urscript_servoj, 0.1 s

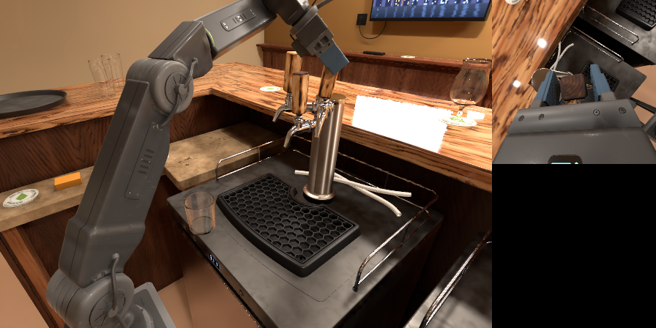R joints -19 31 46 -38 83 64, 560 28 425, 47 -49 -73, -74 -68 -2, 52. Camera 31 -350 523, 52 70 -48, 79 -61 -3
servoj([-0.3234, 0.5382, 0.8049, -0.6707, 1.4550, 1.1198])
rq_move(114)

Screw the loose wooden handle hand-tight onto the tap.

servoj([-0.3059, 0.4590, 0.9187, -0.6101, 1.3173, 1.0265])
